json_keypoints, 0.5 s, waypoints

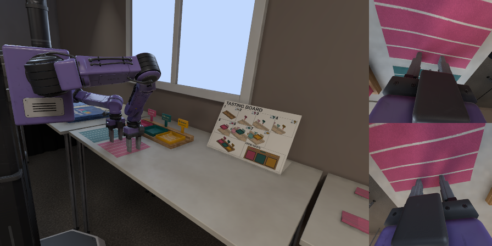R 399 10 14, 0 0 -100, 96 30 0, 44. L 348 174 13, 0 0 -100, -96 -29 0, 44. Base. Camera 87 -960 473, 51 81 -29, 85 -51 8
{"right": {"points": [398.8, 9.8, 134.5, 368.4, 0.7, 14.4, 429.6, 19.6, 14.6]}, "left": {"points": [347.5, 173.7, 133.1, 316.8, 164.6, 13.1, 378.3, 183.1, 13.2]}, "base": [0.0, 0.0, 0.000]}

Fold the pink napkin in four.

{"right": {"points": [399.8, 9.8, 132.3, 369.3, 0.6, 12.3, 430.5, 19.5, 12.4]}, "left": {"points": [347.7, 174.2, 129.2, 317.2, 164.8, 9.1, 378.6, 183.3, 9.2]}}
